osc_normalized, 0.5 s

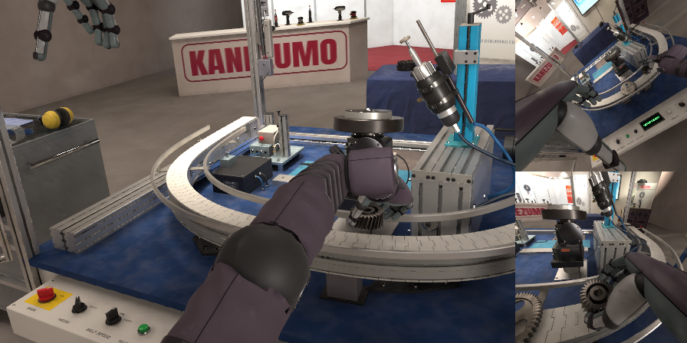R 908 -167 205, 31 47 -82, 90 -42 10, 63, tips 15 4 140, 21 82 141, 4 82 141, -12 75 136, -27 77 121. L 514 134 609, 0 0 -100, -100 0 0, 114, tips 15 24 137, 21 -109 141, 4 -109 140, -13 -110 136, -28 -111 118. Camera -10 -476 670, 80 49 -35, 49 -87 -9

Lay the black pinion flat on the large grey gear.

[-0.028, 0.662, 0.083, 0.003, 0.004, -0.014, 0.16, 0.000, 0.000, 0.000, 0.000, 0.000, 0.000, 0.000, 0.000, 0.000, 0.000, 0.000, 0.000, 0.000, 0.000, 0.000, 0.000, 0.004, -0.001, 0.000, 0.000, 0.000, -1.00, 0.000, 0.000, 0.000, 0.000, 0.000, 0.000, 0.000, 0.000, 0.000, 0.000, 0.000, 0.000, 0.000, 0.000, 0.000]
